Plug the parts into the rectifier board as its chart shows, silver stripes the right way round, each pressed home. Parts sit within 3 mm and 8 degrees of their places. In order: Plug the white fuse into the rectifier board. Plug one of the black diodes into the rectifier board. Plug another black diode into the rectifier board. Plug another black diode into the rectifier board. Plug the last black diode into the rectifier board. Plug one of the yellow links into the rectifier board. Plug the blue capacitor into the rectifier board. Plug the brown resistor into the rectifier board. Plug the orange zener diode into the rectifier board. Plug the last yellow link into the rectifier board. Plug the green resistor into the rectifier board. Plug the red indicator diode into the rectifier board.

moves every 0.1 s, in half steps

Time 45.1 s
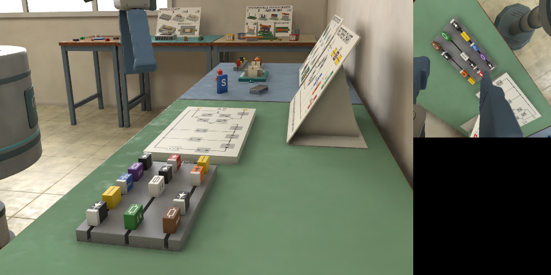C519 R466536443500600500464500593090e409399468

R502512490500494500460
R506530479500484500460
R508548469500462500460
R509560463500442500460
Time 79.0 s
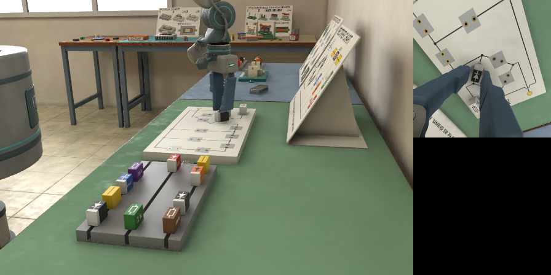C519 R507579542500600501445499584026e447443520

R495458471
R492466444500496500500
R487478416500492502500
R483488395500488502500
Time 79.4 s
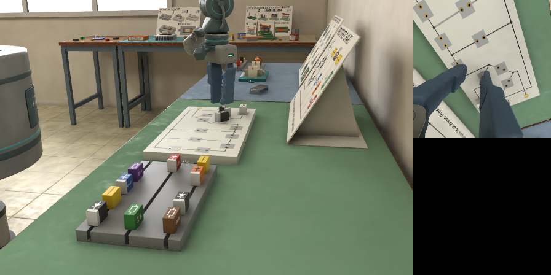C519 R505572530500600501442499582032e445436512

R480494387500482500500
R477496384500478500500
R473498383498476500500
R475498383498476500500
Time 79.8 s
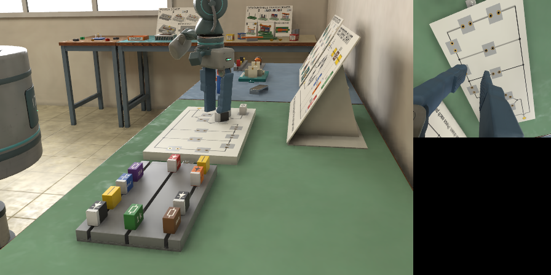C519 R501572505500600501430499571032e445430498

R475498383498476500500
R479496382498476500500
R479496380498476502500
R481496381498476502500
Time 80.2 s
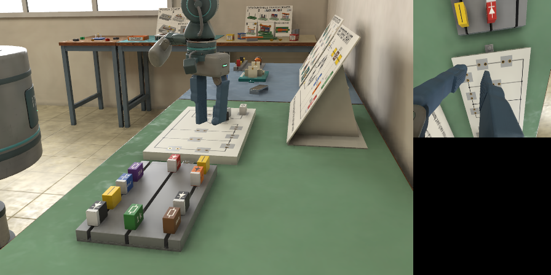C519 R497572482500600501419499559032e443428482

R482498379498476500500
R482498379498476500500
R478498378496476499500
R478498378496476499500
